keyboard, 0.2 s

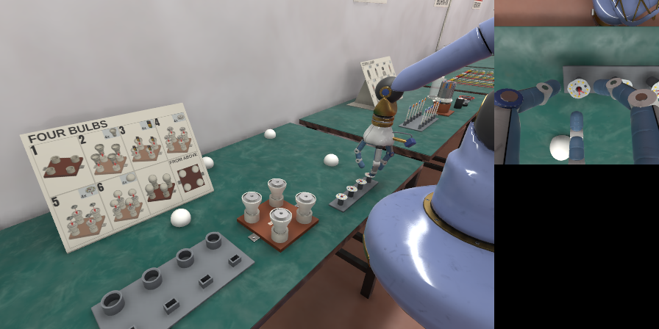R 403 431 776, 0 100 0, -97 0 -22, 46, tips 0 -31 147, 27 16 147, -27 16 147. Base. Camera 491, -1 47 88, 100 2 0

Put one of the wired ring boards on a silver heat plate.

> a1 f8 s1
